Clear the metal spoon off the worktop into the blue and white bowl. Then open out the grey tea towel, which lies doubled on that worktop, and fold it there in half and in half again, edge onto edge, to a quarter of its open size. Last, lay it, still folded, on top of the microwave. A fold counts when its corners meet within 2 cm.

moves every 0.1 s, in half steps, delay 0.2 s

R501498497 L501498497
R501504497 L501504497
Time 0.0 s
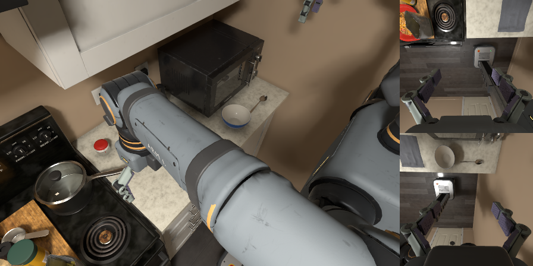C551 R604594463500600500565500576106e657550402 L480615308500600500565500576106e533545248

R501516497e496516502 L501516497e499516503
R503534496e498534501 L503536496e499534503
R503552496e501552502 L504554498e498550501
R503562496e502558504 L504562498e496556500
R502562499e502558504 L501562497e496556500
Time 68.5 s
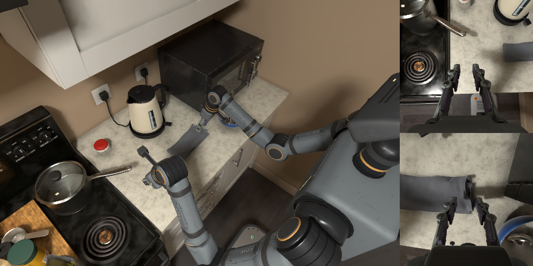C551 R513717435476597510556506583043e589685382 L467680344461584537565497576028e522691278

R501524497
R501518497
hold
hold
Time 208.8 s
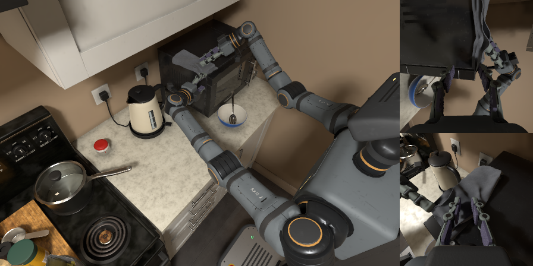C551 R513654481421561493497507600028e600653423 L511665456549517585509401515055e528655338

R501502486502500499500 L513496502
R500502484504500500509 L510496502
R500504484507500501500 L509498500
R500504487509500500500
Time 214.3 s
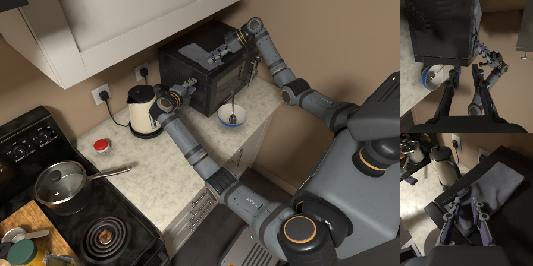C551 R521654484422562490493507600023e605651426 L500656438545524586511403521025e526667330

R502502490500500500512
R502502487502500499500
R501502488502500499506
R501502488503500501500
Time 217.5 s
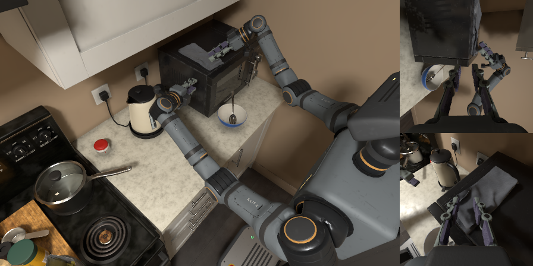C551 R522649484421561494495503600031e606652426 L500656438545524586511403521025e527667330

R496514497497500499500
R500510496
R500508496498502501506
R501504493
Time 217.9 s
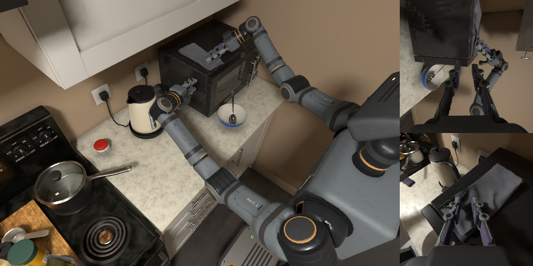C551 R519654486422562490493508599023e603647426 L500656438545524586511403521025e527667330

R502502490500500500512
R502500487502500499500
R502502487504500498506
R502502487
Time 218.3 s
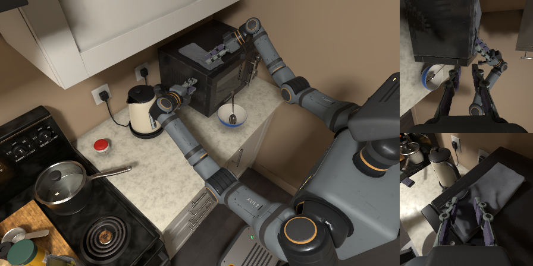C551 R519654485422561490493508599035e603649426 L500656438545524586511403521025e527667330

R502502487504500500507
R501502486504500500500
R501502486506500499507
R500502487506500499500
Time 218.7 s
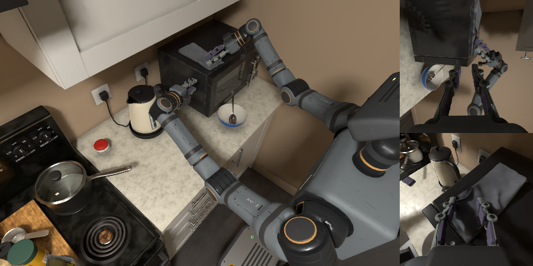C551 R519654484422562491493506600045e604651425 L500656438545524586511403521025e526667330

R500502487506500499505
R501502488504500500500
R501502488504500500500
hold
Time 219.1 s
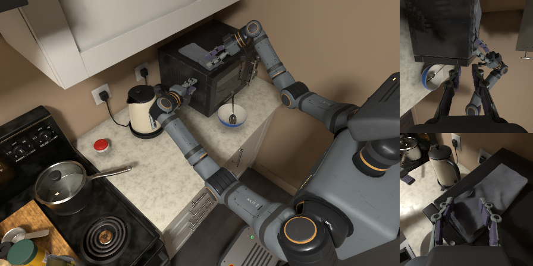C551 R519655482422562494494502600056e605654425 L500656438545524586511403521025e526667331

R501502493504500500500
R500496496500500500500
R503486496497500499500
R512470498496502500500
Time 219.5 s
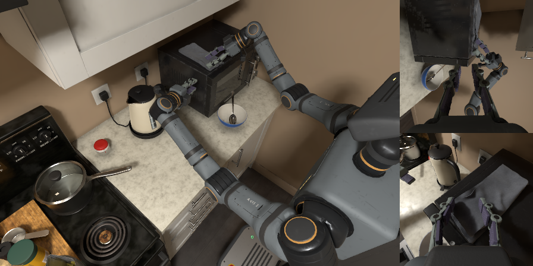C551 R519655482422562495494500600056e605656424 L500656438545524586511403521025e526667330

R523456497498504501500
R542450494502506504500
R553454490505508504500
R545470492
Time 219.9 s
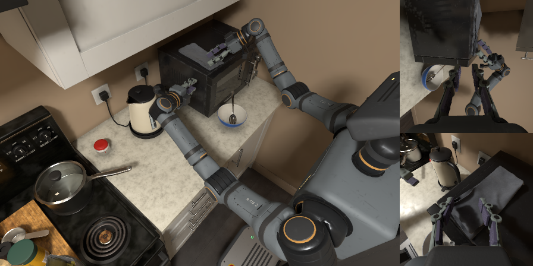C551 R520652482422562495495502600056e606655425 L500656438545524586511403521025e526667330

R526484493502504504500
hold
hold
hold
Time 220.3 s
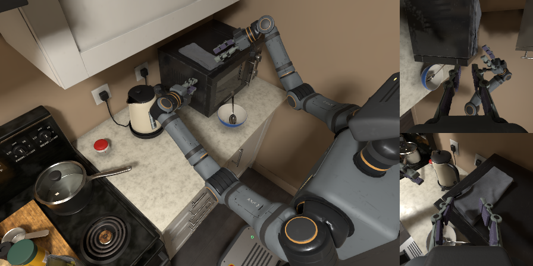C551 R528646481420560499499499600056e612657426 L500656438545524586511403521025e526667330

hold
hold
hold
R503496496
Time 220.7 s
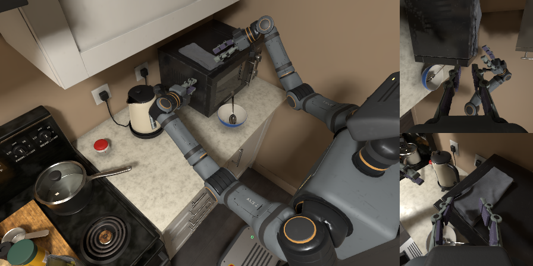C551 R527646481420560499499500600056e612657426 L500656438545524586511403521025e526667330

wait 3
R503496496
hold
hold
R519492490 L493490474500500500507
R541488483499502498500 L487482450500500500517
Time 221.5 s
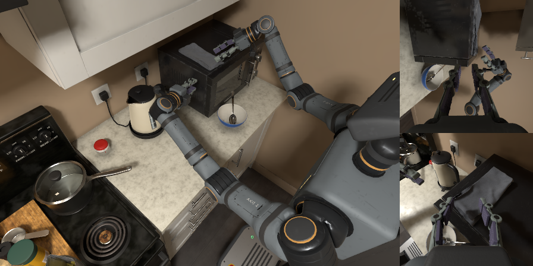C551 R528646481420560499499500600056e613657426 L500656438545524586511403521025e526667330

R568480471498504496500 L479472418498496501500
R585476459498508496500 L480466398496492502518
R594474448497516495500 L481462383493484504500
R596474442495522491503 L485462379488478504509
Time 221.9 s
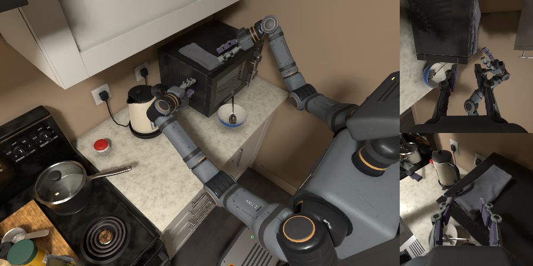C551 R533644480420560500500500600056e618659427 L498654432544524586511403522041e526670328

R591476438496528488500 L491464380487472505500
R585478439495530487500 L494466386484472504505
R568482446496528488500 L494474404487476505500
R553486456494522489500 L496478425488480504500
